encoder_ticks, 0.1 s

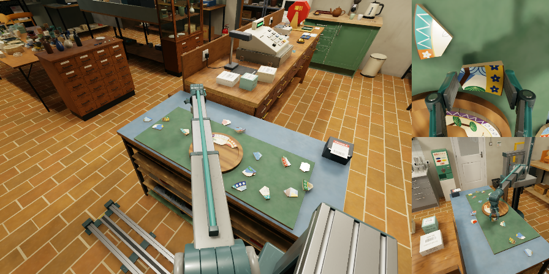R joints 49 90 175 177 0 -90 -45, 582 -615 868, 0 0 -100, -7 -100 0, 60. Torso joints 605. Base. Camera 4 102 1601, 43 -60 -68, -81 -59 0
2607,3073,175,177,2048,1026,1537,60,605,0,0,2048

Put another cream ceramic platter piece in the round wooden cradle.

2608,3073,158,160,2049,1023,1257,52,605,0,0,2048
